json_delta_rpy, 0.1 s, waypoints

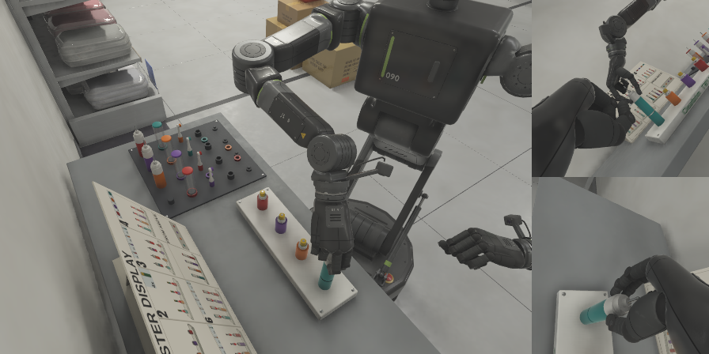R 538 65 136, 0 0 -100, 78 62 0, 22, tips 15 27 124, 24 64 125, 7 65 126, -10 41 57, -21 40 53. L 388 250 117, 55 -57 -61, -25 58 -77, 0, tips 35 -65 102, 21 -42 64, 6 -40 64, -10 -38 59, -22 -37 55. Base. Camera 916 159 741, -57 -40 -72, -59 80 2

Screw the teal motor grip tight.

{"right": {"position": {"x": 0.5, "y": 0.1, "z": -0.2}, "rotation": {"roll": -0.1, "pitch": 0.0, "yaw": -21.2}, "grip": 0.08, "thumb": {"thumb_x": 1.7, "thumb_y": 15.1, "thumb_z": -4.0}, "index": {"index_x": -1.5, "index_y": -6.7, "index_z": -1.9}, "middle": {"middle_x": -0.9, "middle_y": -8.7, "middle_z": -3.1}, "ring": {"ring_x": -0.5, "ring_y": 0.8, "ring_z": -1.2}, "little": {"little_x": 0.2, "little_y": 0.2, "little_z": -0.6}}, "left": {"position": {"x": -0.8, "y": -0.2, "z": 0.1}, "rotation": {"roll": 0.0, "pitch": 0.5, "yaw": 0.2}, "thumb": {"thumb_x": 0.0, "thumb_y": 0.3, "thumb_z": -0.8}, "index": {"index_x": 0.0, "index_y": 0.0, "index_z": -0.1}, "middle": {"middle_x": 0.0, "middle_y": 0.0, "middle_z": -0.1}, "ring": {"ring_x": 0.0, "ring_y": 0.0, "ring_z": -0.1}, "little": {"little_x": 0.4, "little_y": 0.3, "little_z": 0.0}}, "base": {"forward": 0.2, "left": 0.3, "turn_left": 0.0}}
